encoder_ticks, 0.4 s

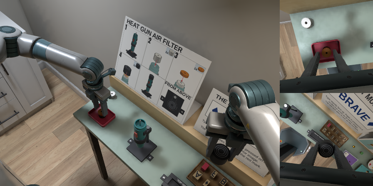R joints 99 69 -90 116 -84 96 -154, 510 -404 284, 0 0 -100, 37 -93 0, 51. L joints 74 32 -95 106 73 -82 68, 550 122 52, 0 0 -100, -15 -99 0, 47. Torso joints 760. Camera 125 -387 923, 53 37 -76, 57 -82 0
3179,2828,1020,3365,1096,3139,294,51,2895,2410,971,3260,2881,1119,2820,47,760

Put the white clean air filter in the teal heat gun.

3179,2827,1020,3363,1097,3140,293,41,2963,2409,1002,3165,2966,1088,2714,47,759
